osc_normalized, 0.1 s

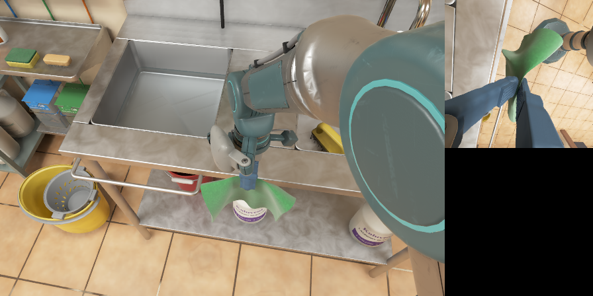R 476 263 984, -14 0 -99, -99 -1 14, 4. Camera 162 234 1623, 52 13 -85, 17 -98 -4

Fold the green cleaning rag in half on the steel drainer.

[0.000, 0.000, 0.000, 0.000, 0.000, 0.000, 1.00]
